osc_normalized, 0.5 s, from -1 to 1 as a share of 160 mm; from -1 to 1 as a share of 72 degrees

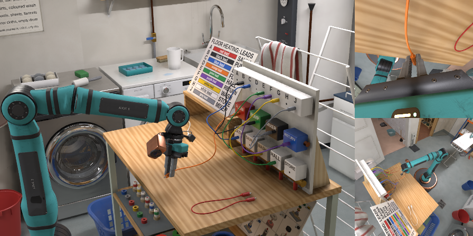R 465 -250 74, -25 -8 -97, 30 -96 0, 13. Camera -379 -1627 932, 50 78 -37, 83 -56 -4

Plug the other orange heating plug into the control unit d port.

[0.233, -0.056, 0.320, -0.011, 0.022, 0.304, 1.00]
